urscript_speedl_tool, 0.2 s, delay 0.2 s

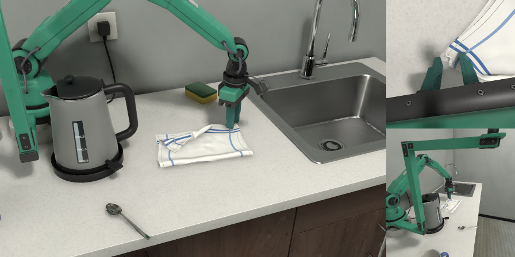R 117 632 1033, 0 100 0, -47 0 -88, 30. Camera 653, 0 54 84, 100 0 0

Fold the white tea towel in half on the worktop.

speedl(in_tool([-0.001, -0.001, -0.085, 0.00, 0.00, 0.04]), a=5)
rq_move(184)
